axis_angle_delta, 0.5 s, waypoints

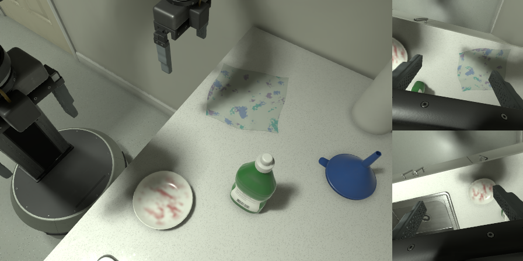R 524 -54 285, 0 0 -100, 0 100 0, 110. L 553 261 224, 0 0 -100, 0 100 0, 110. Camera 824 -94 651, -29 42 -86, 82 57 1

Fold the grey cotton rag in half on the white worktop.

right position: 0.1 0.3 -9.5; rotation: 0.72 -0.39 -0.58 0.4
left position: 0.2 0.0 -9.4; rotation: -0.13 -0.25 -0.96 1.3
